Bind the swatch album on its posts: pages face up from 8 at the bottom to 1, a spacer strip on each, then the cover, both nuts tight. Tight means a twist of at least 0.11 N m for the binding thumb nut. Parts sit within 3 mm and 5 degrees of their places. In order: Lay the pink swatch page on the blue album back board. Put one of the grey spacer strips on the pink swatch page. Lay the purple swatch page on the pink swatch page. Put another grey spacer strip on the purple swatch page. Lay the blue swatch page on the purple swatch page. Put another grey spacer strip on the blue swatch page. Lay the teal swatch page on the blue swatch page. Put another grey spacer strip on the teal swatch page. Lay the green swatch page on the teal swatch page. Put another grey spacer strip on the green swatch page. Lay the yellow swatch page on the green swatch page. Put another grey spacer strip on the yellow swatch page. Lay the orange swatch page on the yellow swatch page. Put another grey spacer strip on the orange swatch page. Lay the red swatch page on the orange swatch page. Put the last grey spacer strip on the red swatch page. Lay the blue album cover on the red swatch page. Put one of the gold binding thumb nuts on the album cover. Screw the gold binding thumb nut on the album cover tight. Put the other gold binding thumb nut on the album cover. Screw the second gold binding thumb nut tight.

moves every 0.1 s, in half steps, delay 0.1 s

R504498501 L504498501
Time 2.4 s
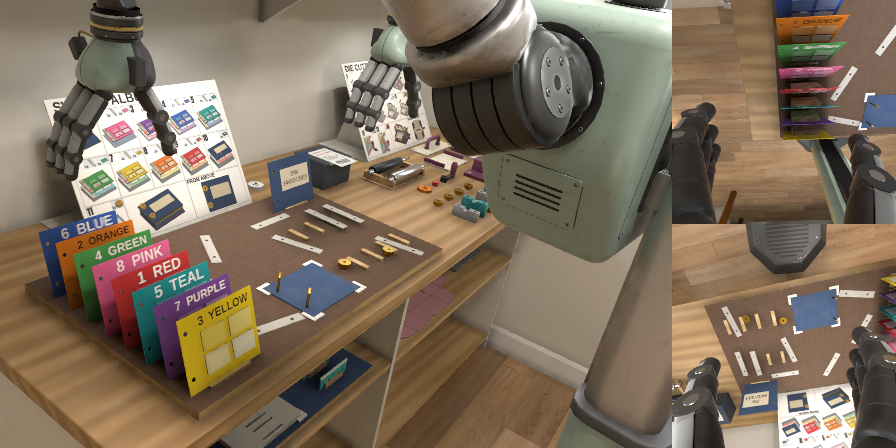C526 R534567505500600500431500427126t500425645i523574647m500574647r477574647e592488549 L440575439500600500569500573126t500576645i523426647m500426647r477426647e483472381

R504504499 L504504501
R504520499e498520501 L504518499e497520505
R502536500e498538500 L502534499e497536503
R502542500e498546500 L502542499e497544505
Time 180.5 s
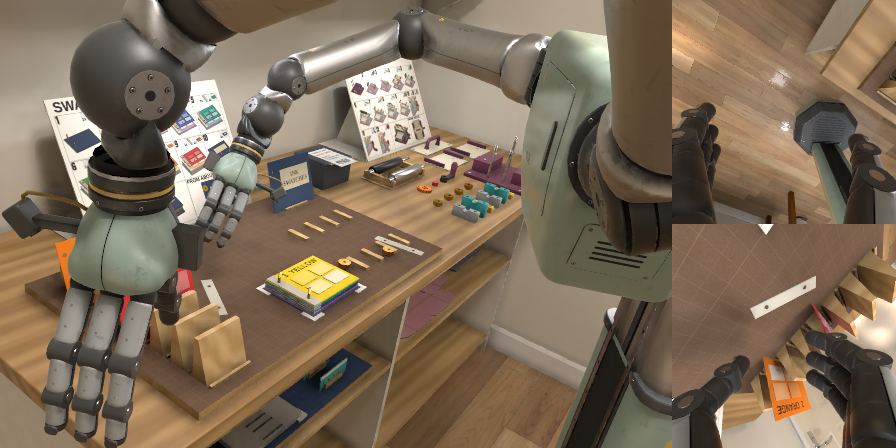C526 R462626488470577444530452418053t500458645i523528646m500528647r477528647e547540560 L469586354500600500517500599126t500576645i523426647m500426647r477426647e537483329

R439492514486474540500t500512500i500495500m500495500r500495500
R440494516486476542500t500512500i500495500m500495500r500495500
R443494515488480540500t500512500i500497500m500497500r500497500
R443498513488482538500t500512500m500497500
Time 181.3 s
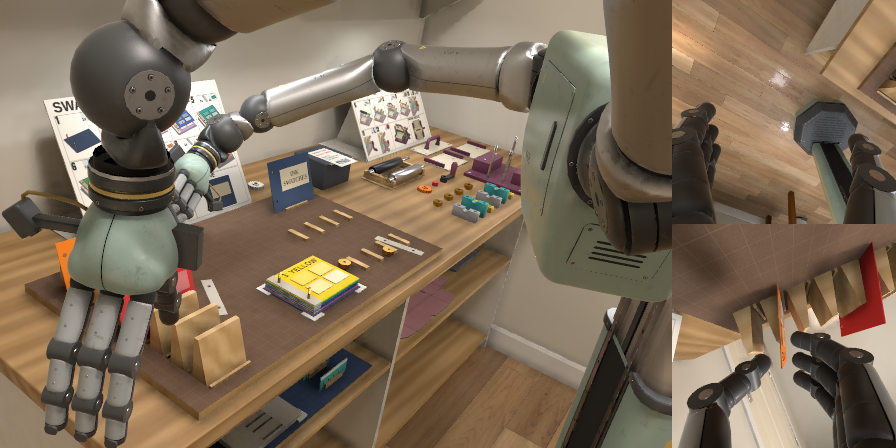C526 R436625492460546421576468443020t500477645i523515646m500515647r477515647e540556551 L469586354500600500517500599126t500576645i523426647m500426647r477426647e537483329

R498504491i500501500r500501500
R503500497500500500500t500502500i500499500m500499500r500499500
Rt500505498i500497499m500498499r500498499
Rt500501500i500501500m500501500r500501500
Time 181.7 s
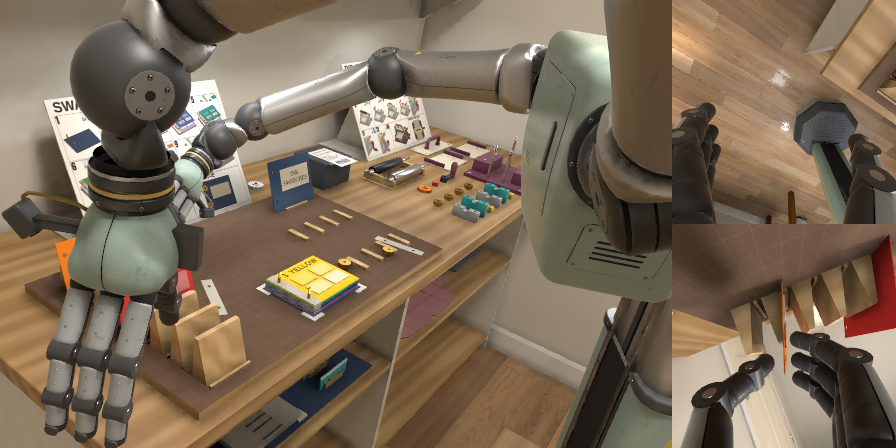C526 R435626489459545421576470443015t500481645i523515646m500515647r477515647e538558549 L469586354500600500517500599126t500576645i523426647m500426647r477426647e537483329

R502498500
hold
R500500498
R500502492
R496506484499500498500
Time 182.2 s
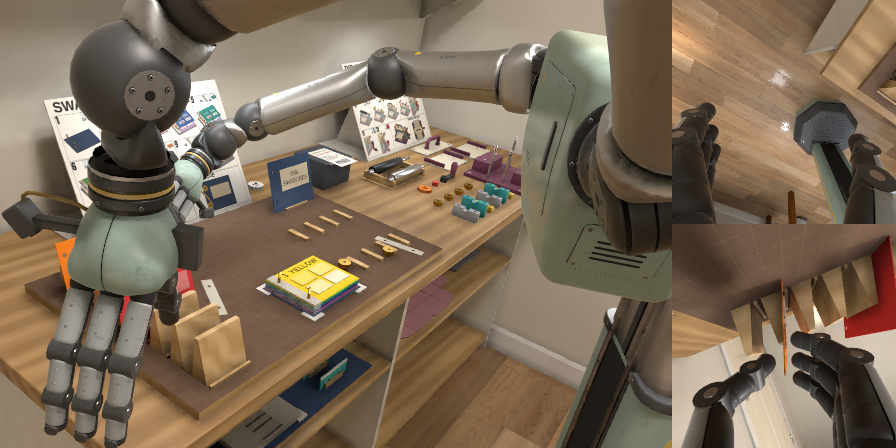C526 R434627489459545421576469443015t500482645i523516646m500515646r477515646e538558549 L469586354500600500517500599126t500576645i523426647m500426647r477426647e537483329

R491510477497500497500
R490512475497500497500t500503500i500497500m500498500r500498500
R490510475t500503499i500499500m500499500r500499500
R494506484t500501500
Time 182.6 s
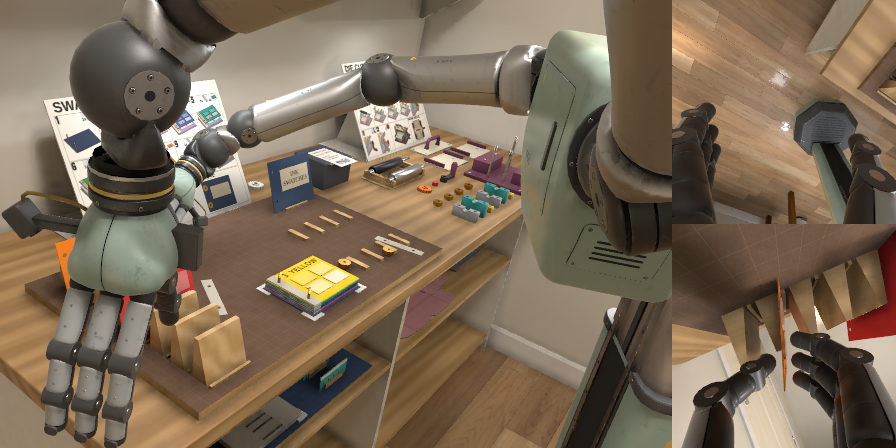C526 R432630484460544420576467444014t500483645i523515646m500515646r477515646e535561545 L469587354500600500517500599126t500576645i523426647m500426647r477426647e537483329

R499504489t500501500
R501500496t500504498i500498499m500498499r500498499
Rt500500501i500499500m500499500r500499500
R502498500t500503500i500496500m500496500r500496500
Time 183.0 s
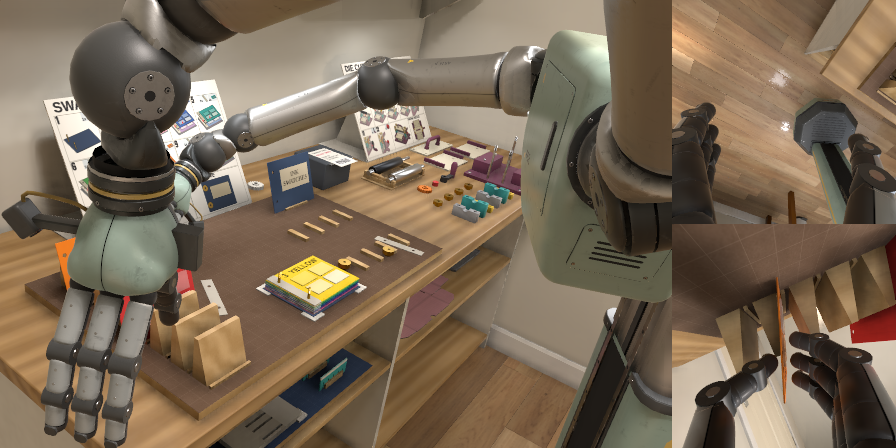C526 R431630482460544420576467444010t500486644i523514646m500514646r477514646e534562543 L469586354500600500517500599126t500576645i523426647m500426647r477426647e537483329

Rt500502501i500497501
Rt500504500i500496500m500496500r500496500
Rt500504500i500496500m500496500r500496500
Rt500504500i500495500m500496500r500496500
